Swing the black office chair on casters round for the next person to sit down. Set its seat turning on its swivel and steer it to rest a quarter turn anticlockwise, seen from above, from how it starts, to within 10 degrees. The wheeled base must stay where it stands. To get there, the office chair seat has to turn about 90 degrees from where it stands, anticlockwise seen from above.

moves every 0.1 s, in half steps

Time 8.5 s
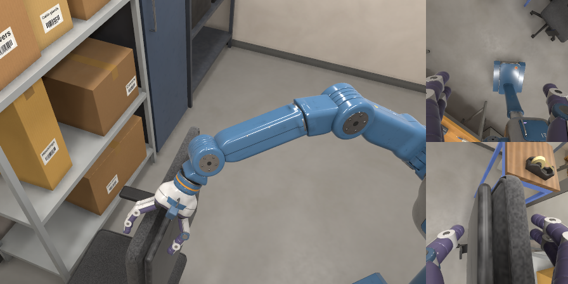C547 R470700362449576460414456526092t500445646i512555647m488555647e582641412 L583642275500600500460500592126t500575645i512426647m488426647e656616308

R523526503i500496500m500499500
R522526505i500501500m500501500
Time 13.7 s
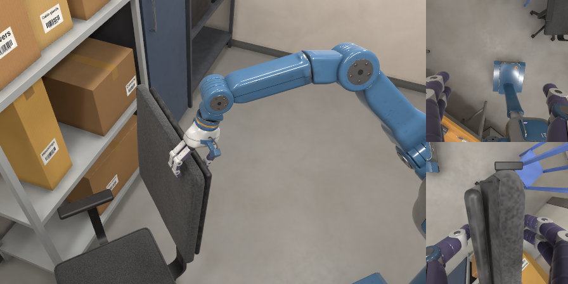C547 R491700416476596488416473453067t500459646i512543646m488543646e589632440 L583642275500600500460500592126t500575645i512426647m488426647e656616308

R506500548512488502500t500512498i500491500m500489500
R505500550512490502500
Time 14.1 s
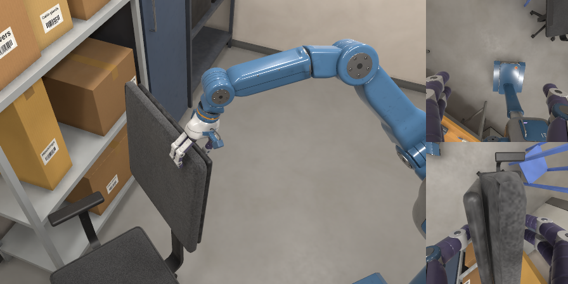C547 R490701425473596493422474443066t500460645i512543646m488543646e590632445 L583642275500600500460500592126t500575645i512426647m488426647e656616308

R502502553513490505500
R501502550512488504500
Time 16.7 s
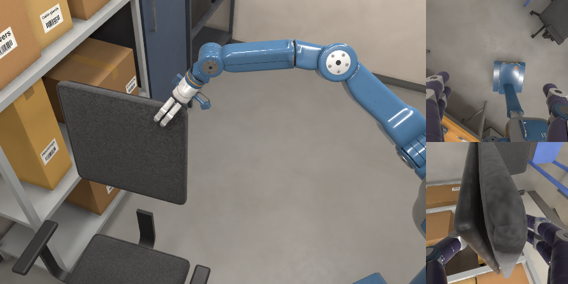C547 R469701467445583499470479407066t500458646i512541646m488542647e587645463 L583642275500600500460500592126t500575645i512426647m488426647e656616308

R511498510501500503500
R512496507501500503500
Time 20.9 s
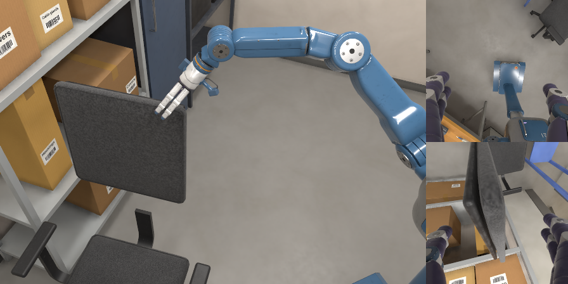C547 R475686465443582499471479407126t500426645i512573646m488573647e594639466 L583642275500600500460500592126t500575645i512426647m488426647e656616308

R541468487
R541470486
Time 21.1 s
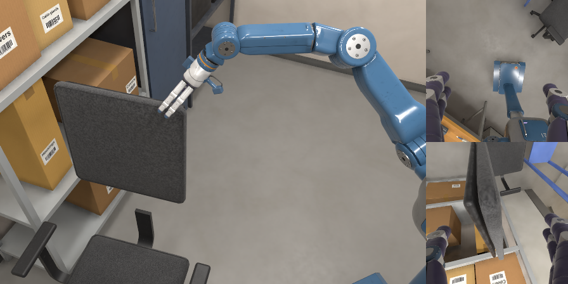C547 R478683463443582499471479407126t500425645i512574646m488575647e598636467 L583642275500600500460500592126t500575645i512426647m488426647e656616308

R541472483500500500500
R541474479
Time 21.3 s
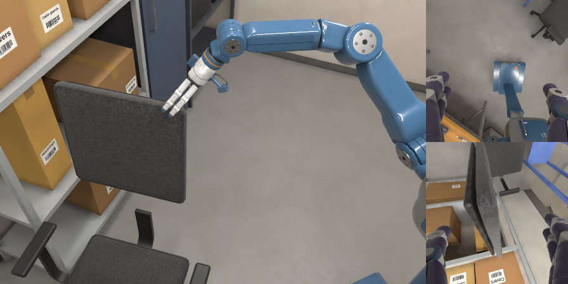C547 R481680461443582499472479406126t500425645i512574646m488575647e601634468 L583642275500600500460500592126t500575645i512426647m488426647e656616308

R543478475
R542482472
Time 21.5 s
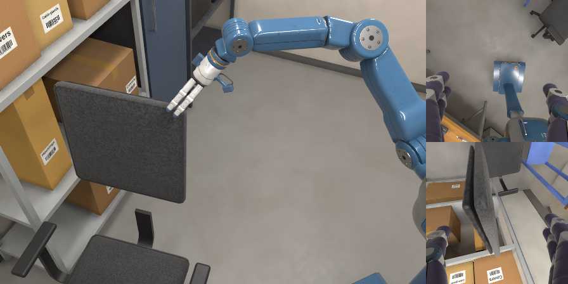C547 R484677457443582499472479406126t500425645i512574646m488574647e604632469 L583642275500600500460500592126t500575645i512426647m488426647e656616308

R541486474
R541488474
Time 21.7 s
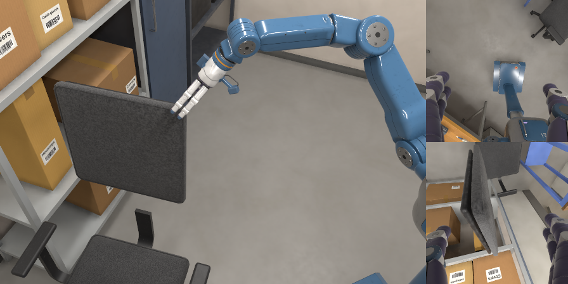C547 R488675454443582499472479406126t500425645i512574646m488574647e607631469 L583642275500600500460500592126t500575645i512426647m488426647e656616308

R542490477
R536494478499502497500
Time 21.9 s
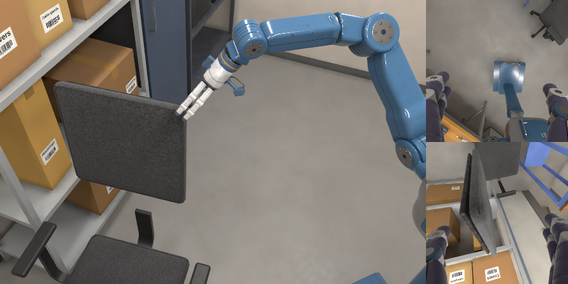C547 R490674451443582499471479406126t500425645i512574646m488574647e609629470 L583642275500600500460500592126t500575645i512426647m488426647e656616308

R529496479500502496500
R524498481501500494500
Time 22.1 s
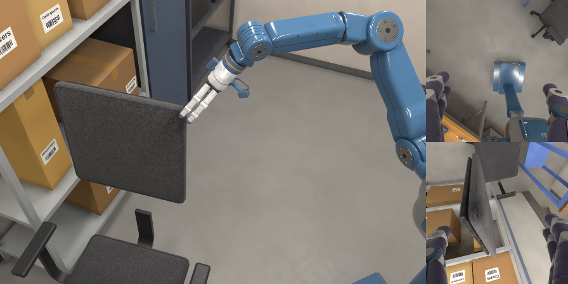C547 R493674449443582500471480407126t500425645i512574646m488574647e611628469 L583642275500600500460500592126t500575645i512426647m488426647e656616308

R519500485500500496500
R514500491
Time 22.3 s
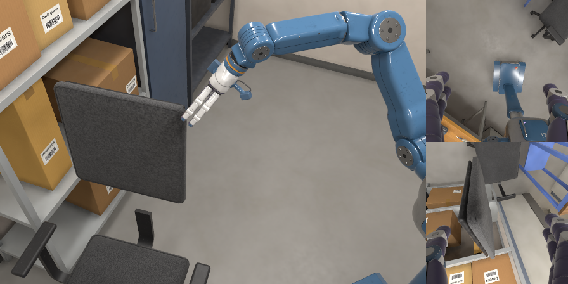C547 R495674446445583500471481406126t500425645i512574646m488574647e611627468 L583642275500600500460500592126t500575645i512426647m488426647e656616308

R512498499
hold
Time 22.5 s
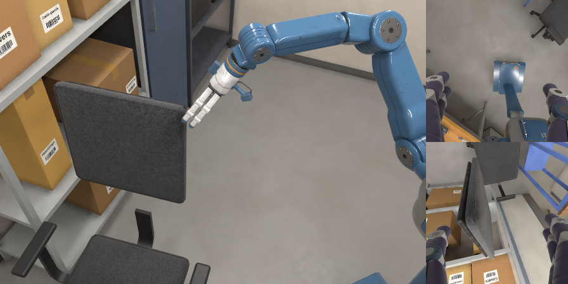C547 R495674445445584500470481406126t500425645i512574646m488574647e611626468 L583642275500600500460500592126t500575645i512426647m488426647e656616308

hold
hold
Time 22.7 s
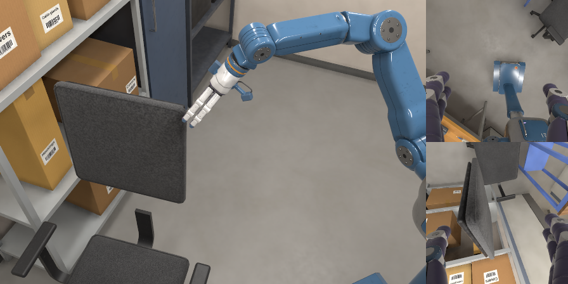C547 R495673445445584500470481406126t500425645i512574646m488574647e611626468 L583642275500600500460500592126t500575645i512426647m488426647e656616308

hold
hold
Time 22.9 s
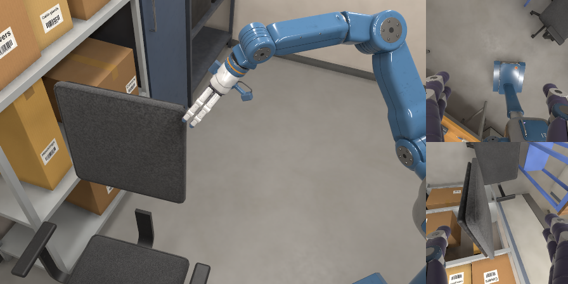C547 R495673445445584500470481406126t500425645i512574646m488574647e611626468 L583642275500600500460500592126t500575645i512426647m488426647e656616308

hold
hold
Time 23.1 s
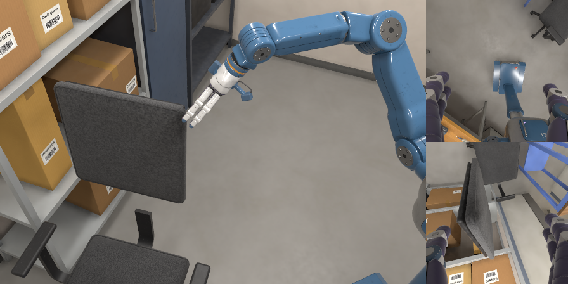C547 R495673445445584500470481406126t500425645i512574646m488574647e611626468 L583642275500600500460500592126t500575645i512426647m488426647e656616308

hold
hold
